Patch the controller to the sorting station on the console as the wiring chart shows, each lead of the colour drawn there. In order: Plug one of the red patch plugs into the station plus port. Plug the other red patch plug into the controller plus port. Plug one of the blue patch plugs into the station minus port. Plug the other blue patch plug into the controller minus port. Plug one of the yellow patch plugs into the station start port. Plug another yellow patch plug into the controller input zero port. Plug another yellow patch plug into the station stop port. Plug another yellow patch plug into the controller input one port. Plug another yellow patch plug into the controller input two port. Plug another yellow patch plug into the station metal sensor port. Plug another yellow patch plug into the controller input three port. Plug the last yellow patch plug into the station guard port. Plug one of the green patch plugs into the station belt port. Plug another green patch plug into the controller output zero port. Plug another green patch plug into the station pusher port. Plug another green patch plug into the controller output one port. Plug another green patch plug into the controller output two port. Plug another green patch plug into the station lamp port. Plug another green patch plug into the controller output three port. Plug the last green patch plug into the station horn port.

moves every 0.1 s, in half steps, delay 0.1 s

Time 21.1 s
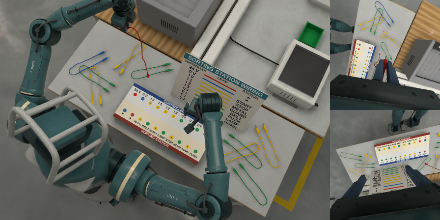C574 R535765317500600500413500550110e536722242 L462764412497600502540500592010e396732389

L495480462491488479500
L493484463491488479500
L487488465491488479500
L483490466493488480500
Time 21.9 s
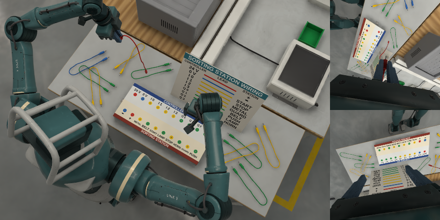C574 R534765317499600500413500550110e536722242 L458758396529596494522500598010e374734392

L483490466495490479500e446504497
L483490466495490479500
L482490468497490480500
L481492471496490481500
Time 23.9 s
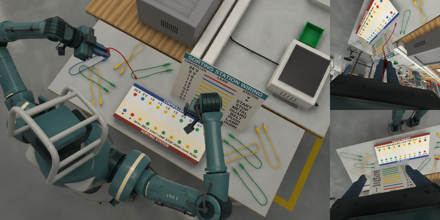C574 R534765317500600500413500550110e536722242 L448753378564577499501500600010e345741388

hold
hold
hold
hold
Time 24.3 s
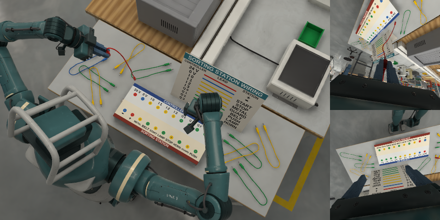C574 R534765317500600500413500550110e536722242 L448753378564577499501500600010e345741388

hold
hold
hold
hold
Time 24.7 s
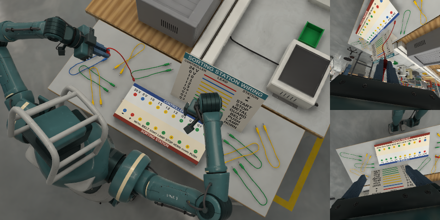C574 R534765317500600500413500550110e536722242 L448753378564577499501500600010e345741388

hold
hold
hold
hold
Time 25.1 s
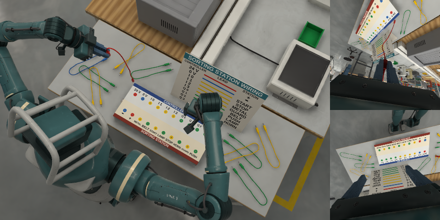C574 R534765317500600500413500550110e536722242 L448753378564577499501500600010e345741388

hold
hold
hold
hold
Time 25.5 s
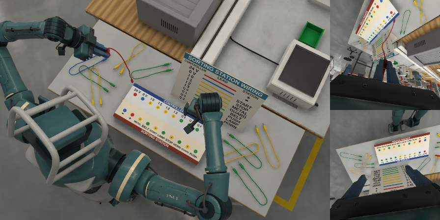C574 R534765317500600500413500550110e536722242 L448753378564577499501500600010e345741388

hold
hold
hold
hold
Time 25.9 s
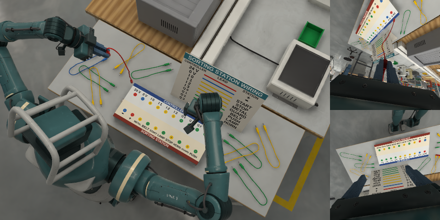C574 R534765317500600500413500550110e536722242 L448753378564577499501500600010e345741388

hold
hold
hold
hold
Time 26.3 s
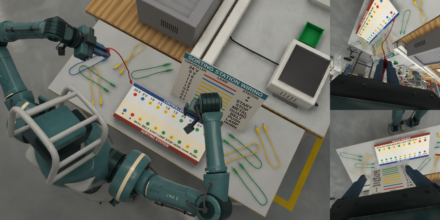C574 R534765317500600500413500550110e536722242 L448753378564577499501500600010e345741388

hold
hold
hold
hold
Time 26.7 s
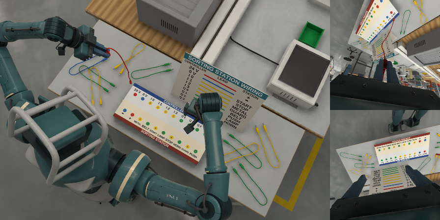C574 R534765317500600500413500550110e536722242 L448753378564577499501500600010e345741388

hold
hold
hold
hold
R497502501503502503500
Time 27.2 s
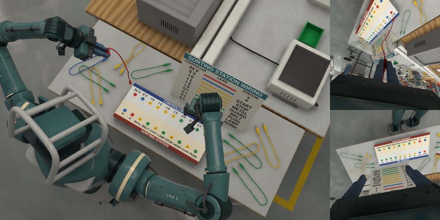C574 R534765317500600500413500550110e536722242 L448753378564577499501500600010e345741388

R489506507505508510500
R479508511510512519500
R470510517514518525500e505516487
R462510522518524532500e506520483
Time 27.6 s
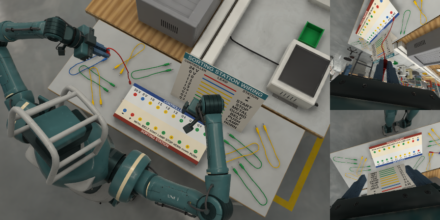C574 R531766319490599506417488555110e537724241 L448753379564577499501500600010e345741388

R453506527518530543500e510530480
R449498534521538553500e512538479
R444488541519544563500e515544478
R443474545517548573500e515550478
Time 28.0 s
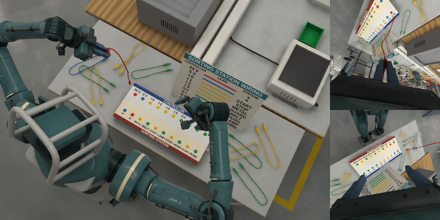C574 R521767325461588525444455569110e539729237 L448753379564577499501500600010e345741388

R447458549514550582500e515558478 L500500500
R457442550508554593500e517564479
R472428551501554605500e516570480
R492420550495552616500e515576484
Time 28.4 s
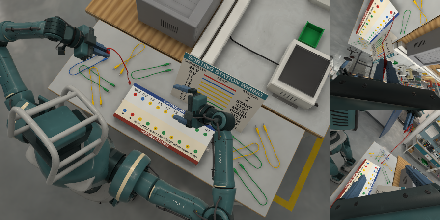C574 R511757335430549552511435575110e542741233 L448752378564577499501500600010e345741388

R518418548486548627500e511580487
R542424546479542635500e509584493
R564442546471534643500
R581466546465524649500e507590505
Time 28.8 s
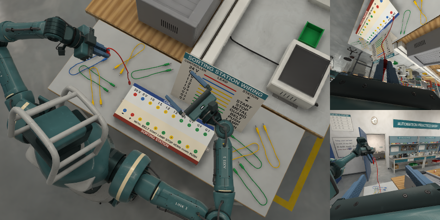C574 R516741345435489575576494565110e544757230 L448753378564577499501500600010e345741388

R589498547461512654500
R582530548458502655500
R565566555452494655500
R537598559448486654500
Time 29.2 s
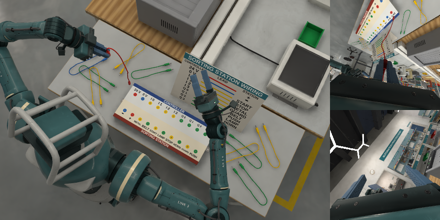C574 R533743355474462589529585545110e545776233 L448753378564577499501500600010e345741388

R503620561445480650500
R464632555440474642500
R434632544438474620500
R429624531440480586500
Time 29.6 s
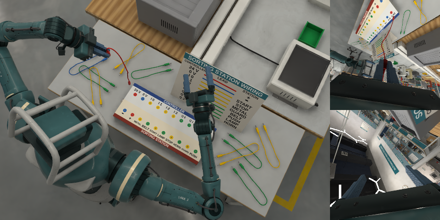C574 R530769367488488599429571500110e544794241 L448753379564577499501500600010e345741388

R440616516441486555500
R454606502443490532500e499510521
R460596491447492521500e499510521
R463586486451494518500e499510519
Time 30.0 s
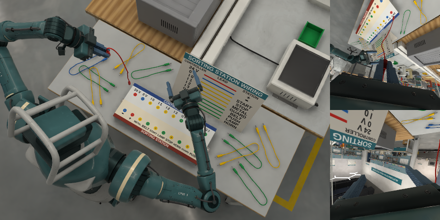C574 R518793370477524594410532470110e542800247 L448752378564577499501500600010e345741388

R467576481455496513500e501508520 L500500500
R469564480460496510500e502506518
R472556477464496510500e501506515
R476546478469498508500e499504513
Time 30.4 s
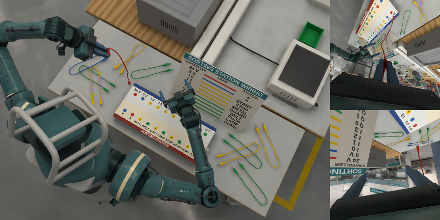C574 R510808366471551581409511460110e542802251 L448753378564577499501500600010e345741388

R480536480474498505500e500504511
R485526484481498504500
R490518488487498501500
R494510493491498501500
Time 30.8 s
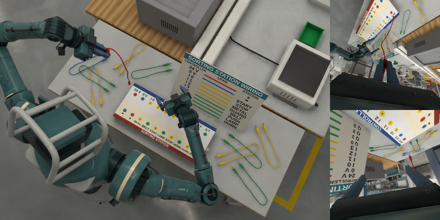C574 R507816362467563571409501458110e542803253 L448753378564577499501500600010e345741388

hold
hold
hold
R493504502500498500460
R483510506499494497460
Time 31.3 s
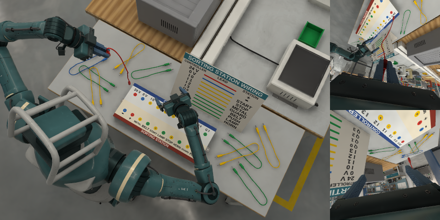C574 R506817361467565569410499457110e542803254 L448753378564577499501500600010e345741388

R468520511495486496460
R454526515493480497460
R444532519491476495460
R438536522491474495500
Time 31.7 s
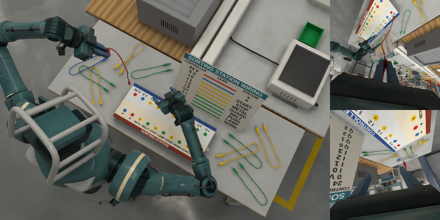C574 R498821364461568562415500447076e541806260 L448753378564577499501500600010e345741388

R434538522491472495500
R433538519492472493500
R438534517492474493500
R447528516494478493500
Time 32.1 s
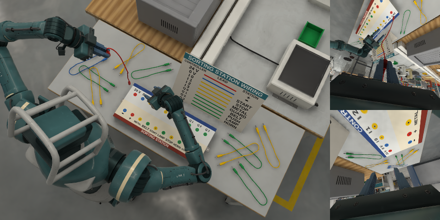C574 R484829368453574548428500430050e537812274 L448753378564577499501500600010e345741388

R463520512495486496500
R478512507497492497500
R490506503499496497500
R498502499500498500500
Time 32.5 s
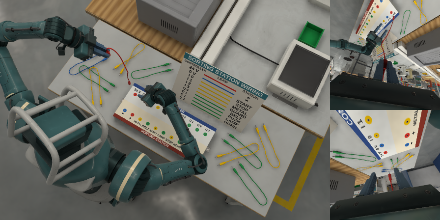C574 R476833370451577541436500423050e533814282 L448753378564577499501500600010e345741388

hold
hold
hold
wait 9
R493502506500500500484
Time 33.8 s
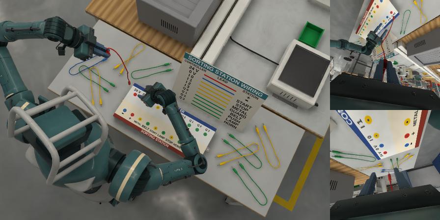C574 R476833370451577541436500423050e533814282 L448753378564577499501500600010e345741388

R484502509
R472506517502500501500
R464508523501500503500
R458508527501500503500
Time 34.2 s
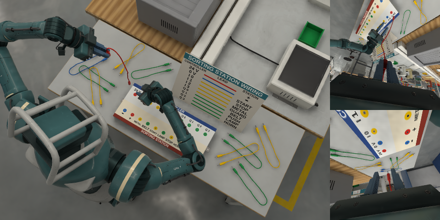C574 R471835374450576541436500423034e530816286 L448753378564577499501500600010e345741388

R457508529503500503500
R462508528
R467506526
R471502525
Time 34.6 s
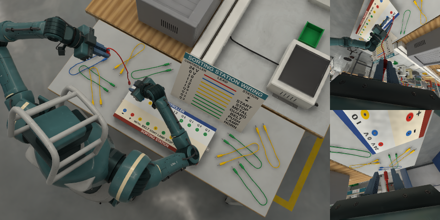C574 R462836380449575542436499423034e525818293 L448753378564577499501500600010e345741388

R475500521
R484500515
R490500509
hold
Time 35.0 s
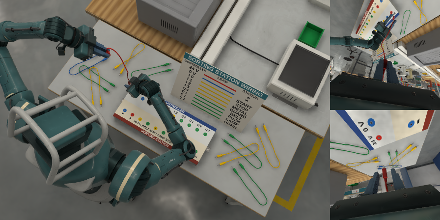C574 R458836383449575542436500423034e522818297 L448753378564577499501500600010e345741388

hold
R500500500
hold
R500500500500500500467
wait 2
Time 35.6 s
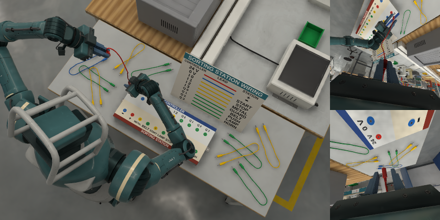C574 R458836383449575542436500423029e522818297 L448753378564577499501500600010e345741388

hold
hold
hold
hold
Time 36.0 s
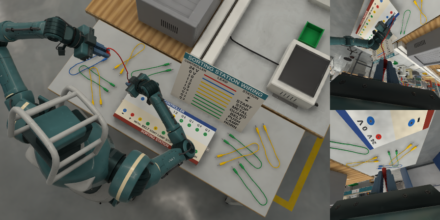C574 R458836383449575542436500423011e522818297 L448753378564577499501500600010e345741388

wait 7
L497504501500498500500
R503502499 L495512502
R503504499 L489520507501498498500
R503506497 L484528509501496498500
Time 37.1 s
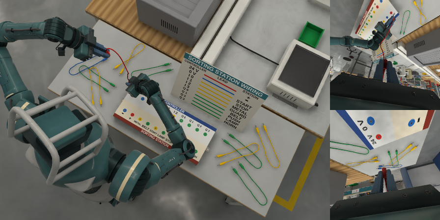C574 R458837383449575542436500423010e522818297 L448754379564577500500500600010e344741388

R503508497 L479540511500496500500
R503508497498500499500 L474548513499494502500
R503510497 L470556518499494502500e457526484
R504510495 L466560521500492500500
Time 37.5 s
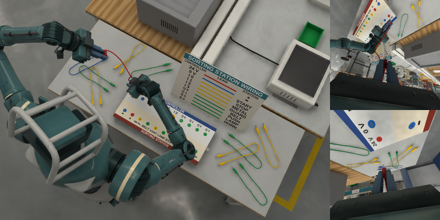C574 R459838382449575542436499423010e522818296 L443762381564577502497500600010e338747387

R505514493499500497500 L465560519500492500500
R507514494 L466560515500492500500
R507518492499500497500 L469560514500494500500
R505518491496500499500 L469560514500494500500
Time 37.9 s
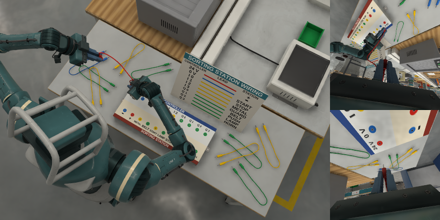C574 R460841381450576541436500423010e522819295 L436775385564577506491500600010e328754382

R505518491 L469560514500492500500
R505520491498500499500 L471560515500492500500
R505518493499500497500 L475560510499494502500
R506516496 L481560506500494500500
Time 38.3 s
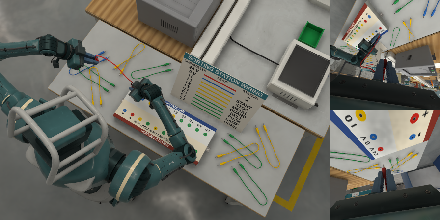C574 R462845379451577540436499423010e523820292 L429790388564577509485501599010e319761375

R506518496 L485562501500494500500
R504518495498500499500 L489562494500496500500
R503516497 L495562492500496500500
R503516499 L498562489500496500500
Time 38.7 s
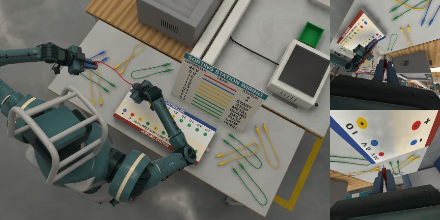C574 R463849378451578539436499423010e523821291 L426803388563577511482501598010e317764372

R501516498 L499562487500496500500
R501514498 L497560484500496500500
R500512500 L497560484
R500510500 L499560487500496500500
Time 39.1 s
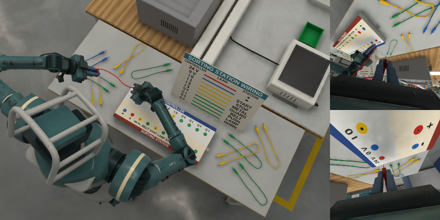C574 R463852378451578539436499423010e522821290 L426815385563577513479501598010e317766372

R500510500 L498560489
R501510498 L499560487499496502500e510510512
R501508498 L498558489e514508514
R500506500 L499552491502498501500
